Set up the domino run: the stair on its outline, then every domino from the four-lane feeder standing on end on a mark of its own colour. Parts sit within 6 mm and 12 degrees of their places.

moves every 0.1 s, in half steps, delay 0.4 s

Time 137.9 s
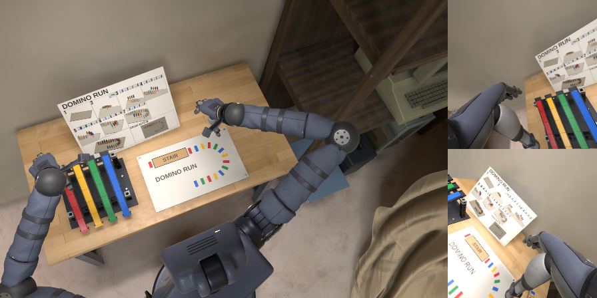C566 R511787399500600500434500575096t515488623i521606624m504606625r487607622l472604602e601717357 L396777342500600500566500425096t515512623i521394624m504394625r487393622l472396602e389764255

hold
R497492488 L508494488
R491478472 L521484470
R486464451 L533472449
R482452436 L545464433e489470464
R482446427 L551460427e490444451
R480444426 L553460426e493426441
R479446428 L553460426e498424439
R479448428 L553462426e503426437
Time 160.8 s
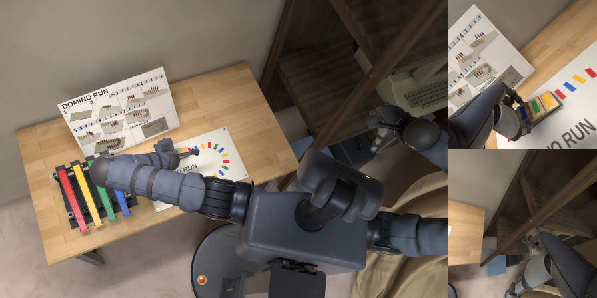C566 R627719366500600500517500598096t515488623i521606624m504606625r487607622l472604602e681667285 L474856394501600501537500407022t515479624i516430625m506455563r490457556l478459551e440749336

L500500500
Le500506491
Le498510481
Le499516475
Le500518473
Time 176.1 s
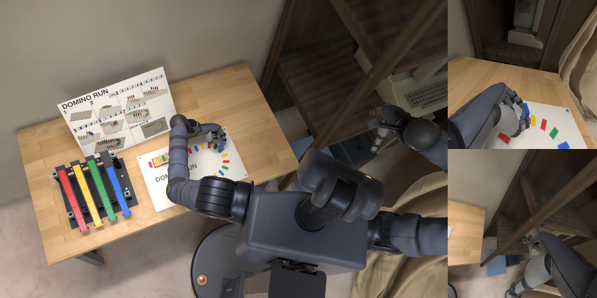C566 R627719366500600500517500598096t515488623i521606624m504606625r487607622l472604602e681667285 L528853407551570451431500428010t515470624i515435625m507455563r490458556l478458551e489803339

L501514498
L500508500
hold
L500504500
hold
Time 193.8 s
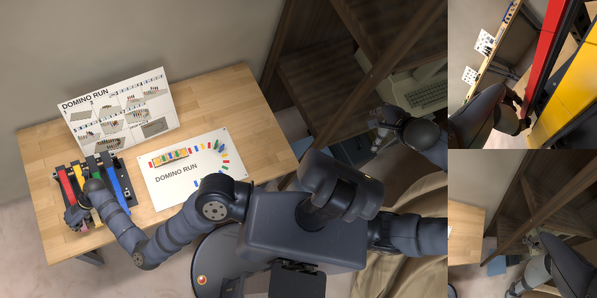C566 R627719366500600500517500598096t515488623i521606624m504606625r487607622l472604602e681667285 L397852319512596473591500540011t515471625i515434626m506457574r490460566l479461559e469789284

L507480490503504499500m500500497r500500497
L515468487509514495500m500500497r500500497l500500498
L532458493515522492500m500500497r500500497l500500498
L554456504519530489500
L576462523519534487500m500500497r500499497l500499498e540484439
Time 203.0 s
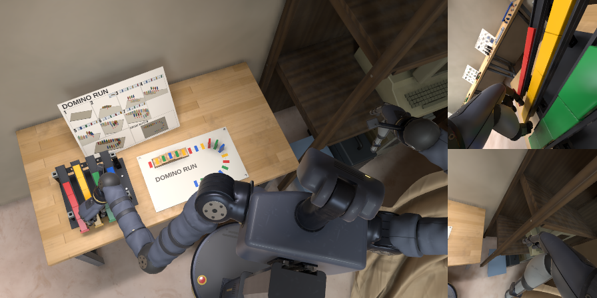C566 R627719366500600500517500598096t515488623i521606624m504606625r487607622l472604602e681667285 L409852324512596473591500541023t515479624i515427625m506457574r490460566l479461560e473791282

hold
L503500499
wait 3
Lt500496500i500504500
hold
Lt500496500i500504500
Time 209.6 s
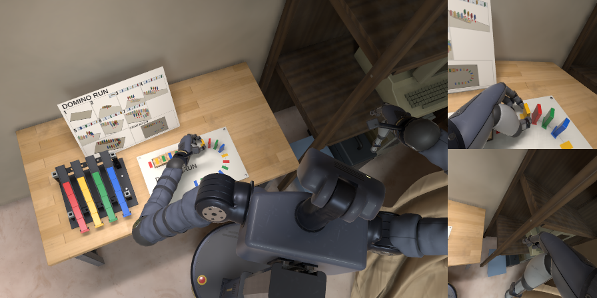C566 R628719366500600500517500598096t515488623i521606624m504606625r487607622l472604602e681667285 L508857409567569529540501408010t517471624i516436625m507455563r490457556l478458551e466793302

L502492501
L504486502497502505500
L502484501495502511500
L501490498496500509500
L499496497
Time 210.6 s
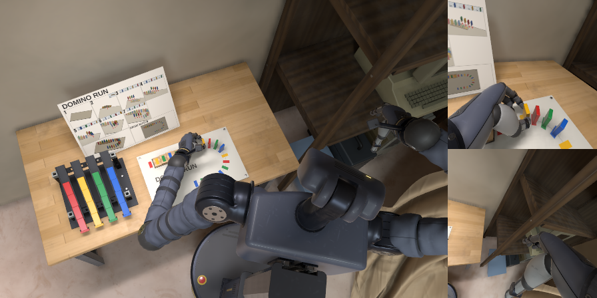C566 R628719366500600500517500598096t515488623i521606624m504606625r487607622l472604602e681667285 L508855409563573527539500408010t515470624i516436625m507455563r490457556l478458551e470795299

L501494498496490513500t502489497
L501496498495490511500
hold
hold
hold
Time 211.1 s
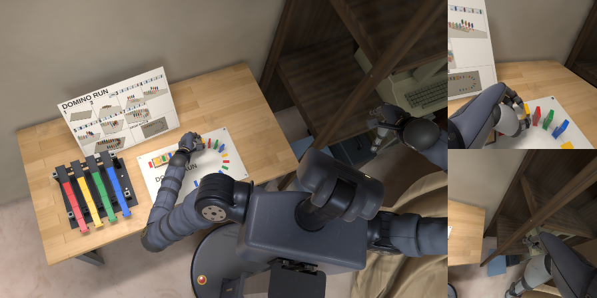C566 R627719366500600500517500598096t515488623i521606624m504606625r487607622l472604602e681667285 L507854409558577528542501409010t515470624i516436625m507455563r490457556l478458551e477799296

L498508499502502501500
L499516497502504501500
L501518498
L500514500
hold
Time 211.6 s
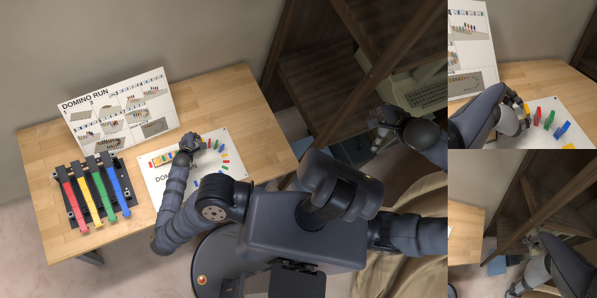C566 R627719366500600500517500598096t515488623i521606624m504606625r487607622l472604602e681667285 L507854409556578528544501410010t516471624i516436625m507455563r490457556l478458551e480800296

L500502500
hold
L500502500
Lt501492498i501508498
Lt500497499i500503499
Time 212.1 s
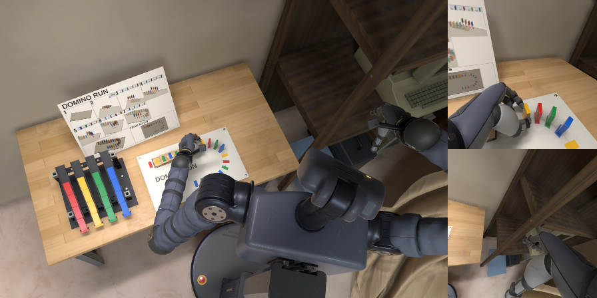C566 R627719366500600500517500598096t515488623i521606624m504606625r487607622l472604602e681667285 L507857409556578528542502409010t516471624i516436625m507455563r490457556l478458551e478800297

Lt500501500i500499500
Lt500502500i500498500
Lt500503500i500497500
Lt500504500i500496500
Lt500506500i500494500m500501505r500502504l501502503
Lt499505500m500500506l500501503
Lm500500506r500502507l500501504
Li499498500m499500506r500500504l500501502
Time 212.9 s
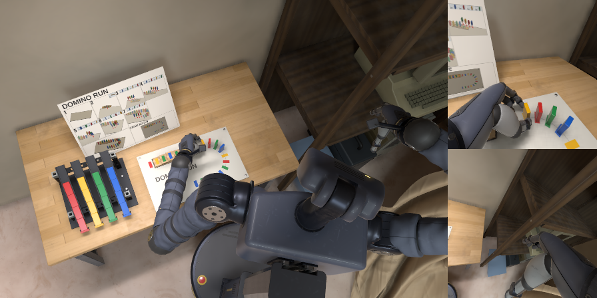C566 R627719366500600500517500598096t515488623i521606624m504606625r487607622l472604602e681667285 L507858409556578527542502409016t516474624i516432625m507455563r490457556l478458551e478800297

L500498500m499501505r500500504l500500502
L495492497r500500502l500500502
L487484494r500500502
L476474486r500500502l500500502
L467468476
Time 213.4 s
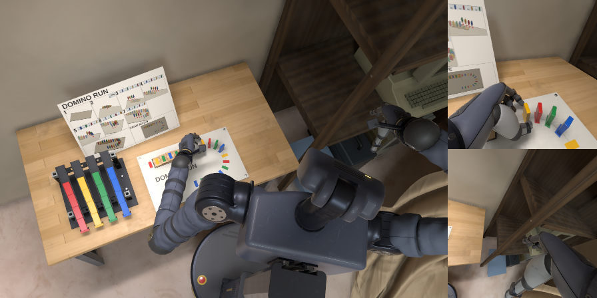C566 R627719366500600500517500598096t515488623i521606624m504606625r487607622l472604602e681667285 L507857409556578528542502409023t515479624i515427625m506456573r490459563l478460556e478800297

L452468457495492502500r500501501l501500501
L442474441487482505500l501501502
L437480432479470508500l501501501
L437486428473462509500
L435488427468456511500
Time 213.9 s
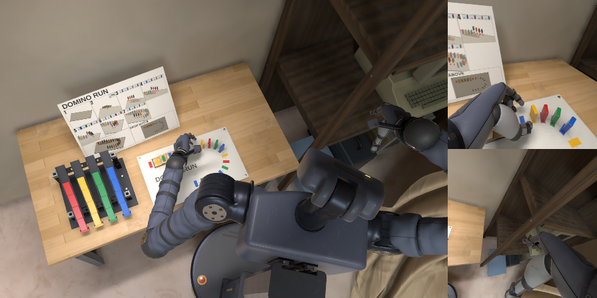C566 R627719366500600500517500598096t515488623i521606624m504606625r487607622l472604602e681667285 L499851403555579528544501410023t515479624i515426625m506457574r490459566l478460558e473794290

L435490427465450512500
L435490427463448513500e547510480
L436492425463450513500e518502491
L433490426463450513500e504502500
L433492426463448513500e506510510
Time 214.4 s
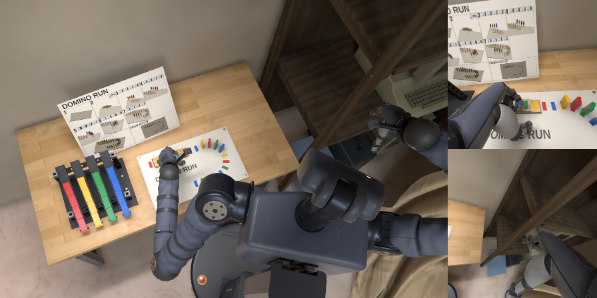C566 R628719366500600500517500598096t515488623i521606624m504606625r487607622l472604602e681667285 L481846383538590523574486434023t515479624i515426625m506457574r490460566l479461559e487795275

L435492427463448513500e505512518
L436492430463450513500e497512525
L436492430463450513500e488512530
L434494429464450511500
L432496430465452512500
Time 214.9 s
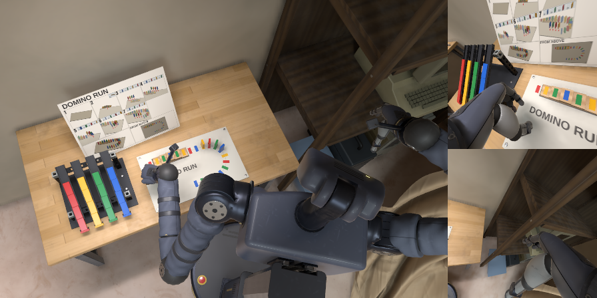C566 R627719366500600500517500598096t515488623i521606624m504606625r487607622l472604602e681667285 L462844362520598505597482482023t515479624i515426625m506457574r490460566l479461559e490796275

L432500430468458511500
L434508435474466508500
L440518445481476507500e479492508
L461532470489486504500e486496507
L481542493
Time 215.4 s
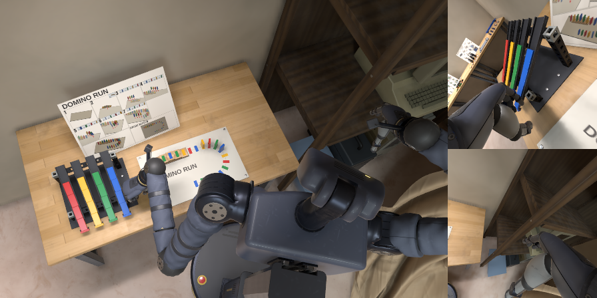C566 R627719366500600500517500598096t515488623i521606624m504606625r487607622l472604602e681667285 L444843342512597481595494529023t515479624i515426625m506457574r490460566l479461559e486798281

L493534505
L497520505
L501510503
hold
L500500500
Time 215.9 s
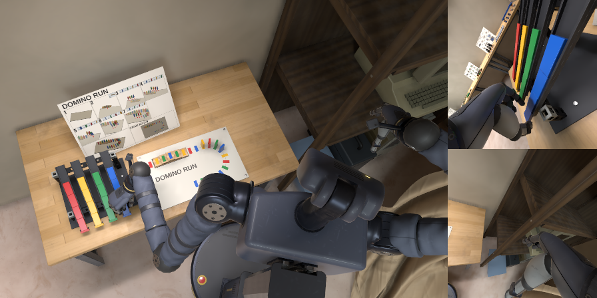C566 R627719366500600500517500598096t515488623i521606624m504606625r487607622l472604602e681667285 L434851335513596474591499541023t515479624i515426625m506457574r490460566l479461559e484798284

hold
hold
hold
hold
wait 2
L502498501t500496500i500505500
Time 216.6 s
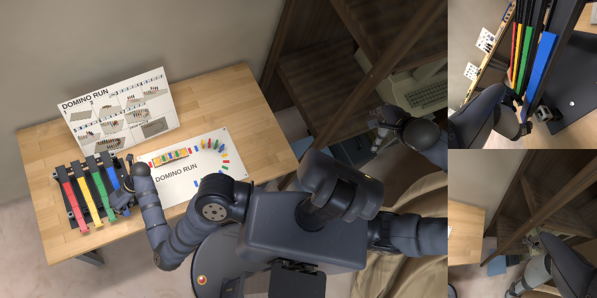C566 R627719366500600500517500598096t515488623i521606624m504606625r487607622l472604602e681667285 L434852335512596474591500541023t515479624i515426625m506457574r490460566l479461559e484798284

hold
L500500500i500505500
Lt500497500i500505500
Lt500497500i500505500
Li500505500
Lt500497500i500505500
Lt499497500i500505500
Lt500501500i500501499
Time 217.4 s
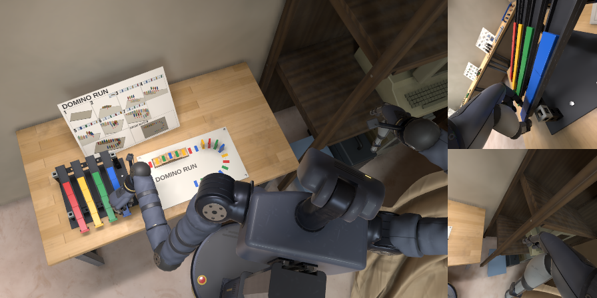C566 R627719366500600500517500598096t515488623i521606624m504606625r487607622l472604602e681667285 L434852335512596474591500541014t515474624i515433625m506457574r490460566l479461559e484798284

Lt500497499i500505498
Lt501492498i501509497m500500497r500500497l500500498
Lt501489497i502512497
L503496499m500500497r500500497l501500497
L504490495m500500497r500500497
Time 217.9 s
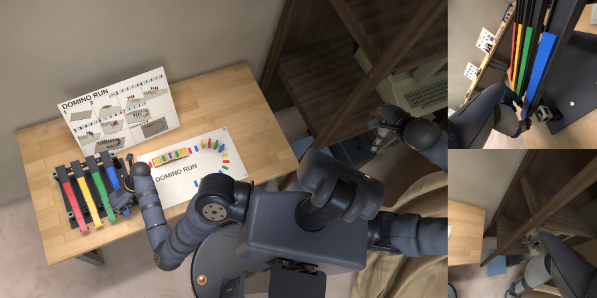C566 R627719366500600500517500598096t515488623i521606624m504606625r487607622l472604602e681667285 L434852335512596474591500541012t515473624i515436625m506457574r490460566l479461559e484798284

L509480495503506499500m500500497r500500497l501499498
L519468498509514495500m500500497r500500497l500500498
L532466513519522493500m500500497r500500497l500500498
L547472536527532491500
L561480558530538488500t501490498m500500497r500499497l500499498e518492471
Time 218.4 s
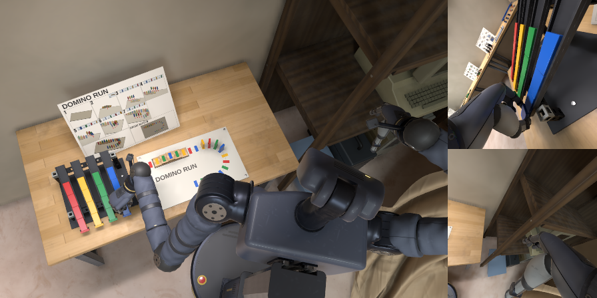C566 R627719366500600500517500598096t515488623i521606624m504606625r487607622l472604602e681667285 L435850335512596474592499539010t515472624i516437625m506456569r490460561l479460556e484798282

L571486578533540487500e514498485
L577492590533542487500e502496492
L578498593533542487500i501510497m500499498r499499499l500499498e496496498
L575502594534542485500e500502504
L575506594534542485500e504508511
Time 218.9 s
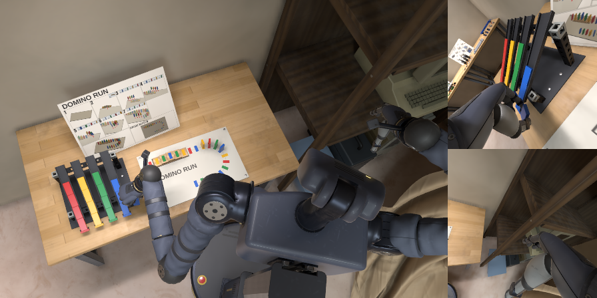C566 R628719366500600500517500598096t515488623i521606624m504606625r487607622l472604602e681667285 L449843347516598493598485508010t515472624i516437625m506456565r490460557l479459553e489796274

L577508594536540486500r500498499e501510516
L576512596536540486500
L574516595535542488500
L573518593535542488500
L569522586534542485500
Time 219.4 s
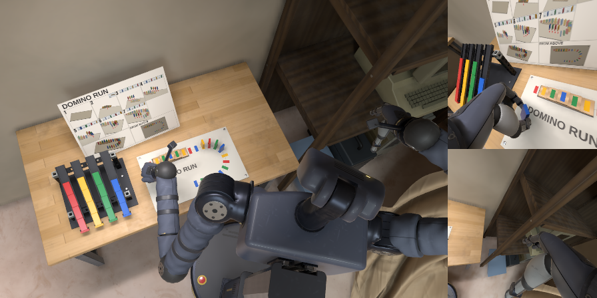C566 R627719366500600500517500598096t515488623i521606624m504606625r487607622l472604602e681667285 L471843373530594514590477464011t515472624i515437625m506455563r490458556l478458551e489797276

L565524578534542485500
L556526564535540488500
L546528548535540488500
L531526533530536488500
L516522519522526491500e402448551
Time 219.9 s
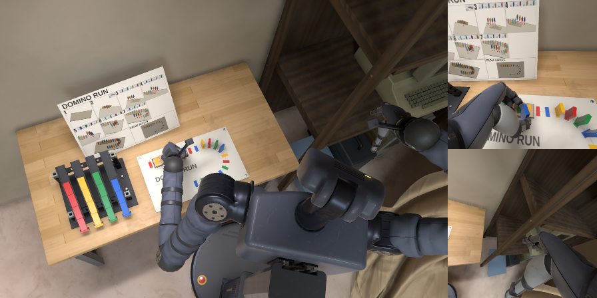C566 R628719366500600500517500598096t515488623i521606624m504606625r487607622l472604602e681667285 L490847396548584526568483429011t515472624i515437625m506455563r490457556l478458551e486799284

L504516506514516493500e426456542
L497508501e465476521
Le490492506
hold
L500500500
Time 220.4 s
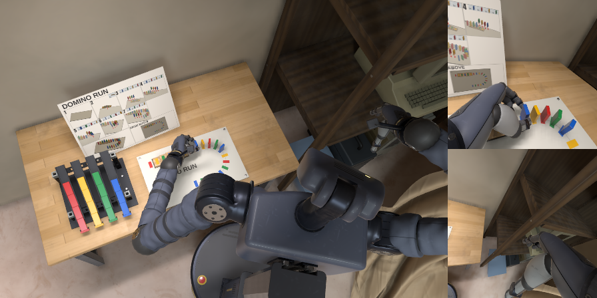C566 R627719366500600500517500598096t515488623i521606624m504606625r487607622l472604602e682667285 L501853406565571528541499409011t515472624i515437625m506455563r490457556l478458551e464790297

L501506503499500502500
L505518504496498503500
L506524505
L503518504
L500510500
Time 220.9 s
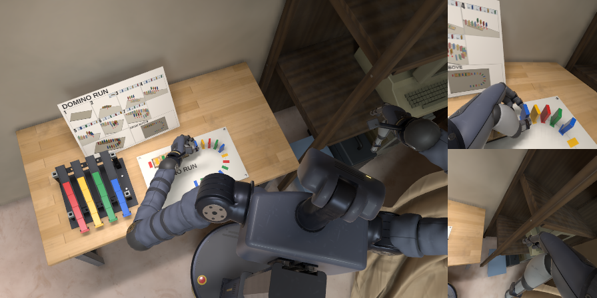C566 R628719366500600500517500598096t515488623i521606624m504606625r487607622l472604602e681667285 L500854406565571528540499408011t515472624i515437625m506455563r490457556l478458551e463789298

hold
L498504499
hold
hold
Lt501495499i501505499
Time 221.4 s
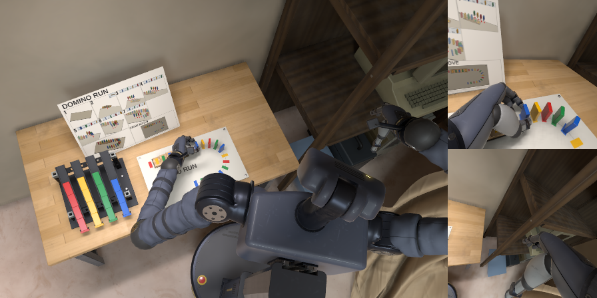C566 R627719366500600500517500598096t515488623i521606624m504606625r487607622l472604602e681667285 L501858406564571528541499409011t516472624i515437625m506455563r490457556l478458551e465791299

Lt499500500i500500501
Lt500501500i500498500
Lt500503500i500497500
Lt500504500i500497499
Lt500507500i500492500m500500502r500501502l500501501
Lt500504500m500501506r500503503l501502505
Lm500500507r500502506l500501504
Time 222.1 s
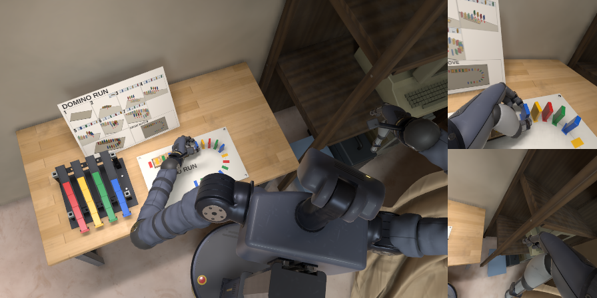C566 R627719366500600500517500598096t515488623i521606624m504606625r487607622l472604602e681667285 L501858406564572528541498409013t516473624i515436626m506455563r490457556l478458551e465791299

Lm500500506r500501504l501502504
Lt499500500m500500506l500501504
L498496499m500501504r500500502l501501504
L493490497m500500502r500500502
L481480489m500500501r500500502
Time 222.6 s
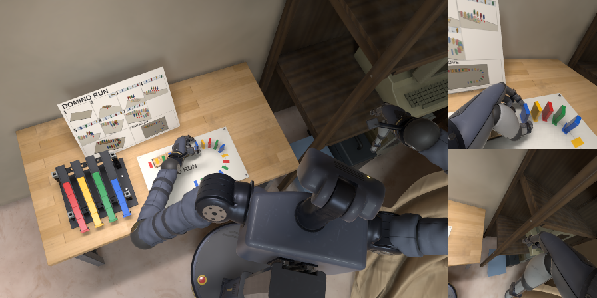C566 R627719366500600500517500598096t515488623i521606624m504606625r487607622l472604602e681667285 L501858406564572528541498409023t516479624i515428626m506456568r490460559l478460554e465791299

L470468484r500500502
L458460471497496501500r500500502
L450456456491488505500r500500502l500500501
L441460438483478507500
L432462423476470508500
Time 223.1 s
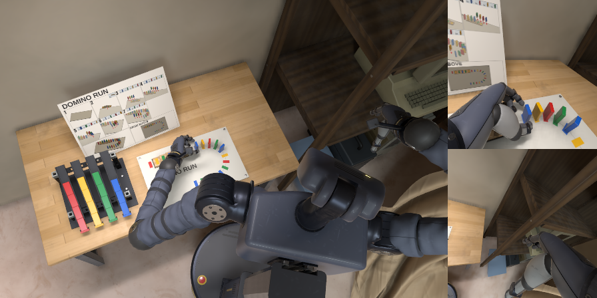C566 R628719366500600500517500598096t515488623i521606624m504606625r487607622l472604602e681667285 L498855405564572528541498409023t515480624i515427626m506457574r490460564l479461559e461787297

L429468413472466511500
L427474412471464510500
L426478414471462510500
L426480414470462512500
L424482413470464512500e516474457
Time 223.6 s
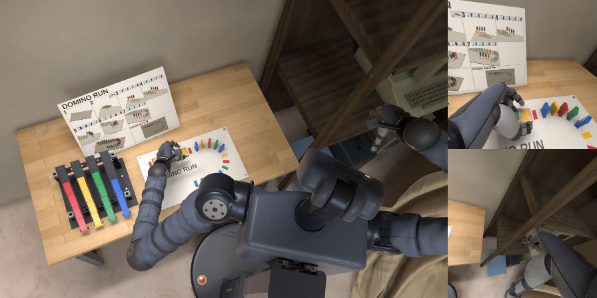C566 R628719366500600500517500598096t515488623i521606624m504606625r487607622l472604602e681667285 L482844389555579528557489419023t515479624i515427626m506457574r490460566l479461560e469784276

L423484415471464510500e511476468
L422486418471464510500e528500478
L419488419470464512500e538518490
L418490421470464512500e529522500
L418492421471462510500
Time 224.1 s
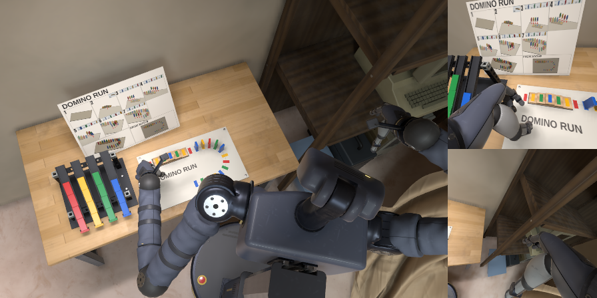C566 R628719366500600500517500598096t515488623i521606624m504606625r487607622l472604602e681667285 L461839365537591520583478448023t515479624i515427626m506457574r490460566l479461560e476778262

L415494424471462510500
L411496426470464512500
L408500429470464512500
L406502433471464510500e457492524
L406508437471464510500e451492532
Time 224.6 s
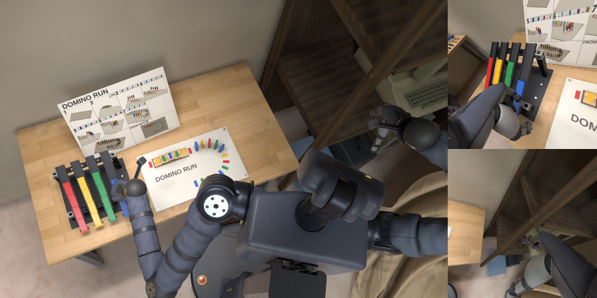C566 R628719366500600500517500598096t515488623i521606624m504606625r487607622l472604602e681667285 L438835343522597506597479486023t515479624i515427626m506457574r490460566l479461560e481780261

L402518440470464512500e451496543
L410532452472468511500
L425548471478474509500
L450556489484482506500
L474556503
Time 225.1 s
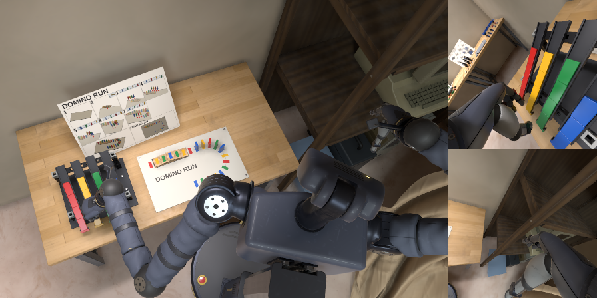C566 R627719366500600500517500598096t515488623i521606624m504606625r487607622l472604602e682667285 L412836323514598485597490524023t515480624i515427626m506457574r490460566l479461560e470779268

L491544509
L499528506
L500516504
hold
hold
